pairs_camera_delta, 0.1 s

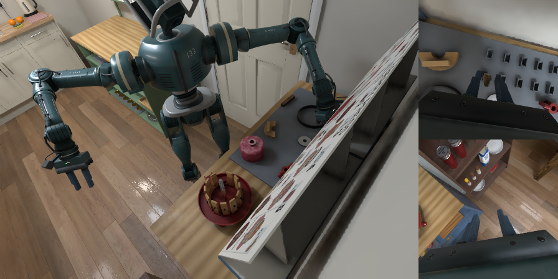R -464 170 800, 21 92 34, -98 21 4, 40. L 532 -40 934, 44 76 47, -69 62 -37, 30. Base. Camera 1701, -16 -63 -76

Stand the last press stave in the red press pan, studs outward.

L: position x=+0 y=-1 z=-1 grip=-30 | base forward=+0 left=+0 turn_left=+0.0
